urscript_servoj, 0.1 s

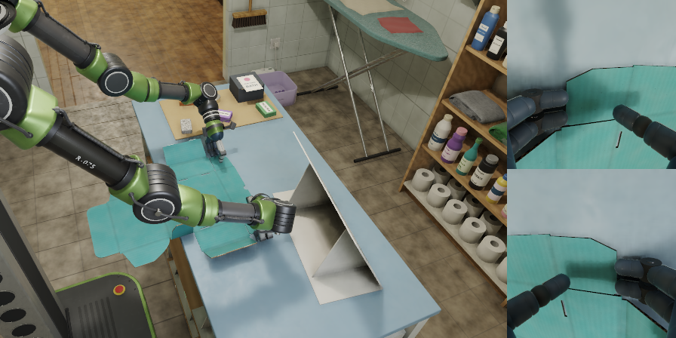R joints 9 30 38 57 -85 67, 602 -167 9, 0 31 -95, -1 -95 -31, 43, tips 0 -30 129, 12 30 130, -12 30 130. L joints 8 31 37 57 -85 67, 605 157 9, 0 -31 -95, -1 -95 31, 43, tips 0 30 130, 12 -30 130, -12 -30 130. Torso joints 745. Base. Camera 204 -879 1025, 34 64 -69, 91 -42 6
servoj([0.1565, 0.5248, 0.6718, 0.9966, -1.4904, 1.1761]) # right
rq_move(168) # right
set_thumb([0.000, -0.030, 0.129]) # right
set_index([0.012, 0.030, 0.130]) # right
set_middle([-0.012, 0.030, 0.130]) # right
servoj([0.1357, 0.5439, 0.6377, 0.9995, -1.4780, 1.1642]) # left
rq_move(168) # left
set_thumb([0.000, 0.030, 0.130]) # left
set_index([0.012, -0.030, 0.130]) # left
set_middle([-0.012, -0.030, 0.130]) # left
set_torso([0.745])
set_base([0.000, 0.000, 0.0000])

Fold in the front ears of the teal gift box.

servoj([0.1411, 0.5144, 0.7068, 0.9823, -1.4857, 1.2069]) # right
rq_move(170) # right
set_index([0.012, 0.029, 0.131]) # right
set_middle([-0.012, 0.029, 0.131]) # right
servoj([0.1205, 0.5248, 0.6848, 0.9850, -1.4748, 1.1974]) # left
rq_move(170) # left
set_thumb([0.000, 0.030, 0.129]) # left
set_index([0.012, -0.028, 0.131]) # left
set_middle([-0.012, -0.029, 0.131]) # left
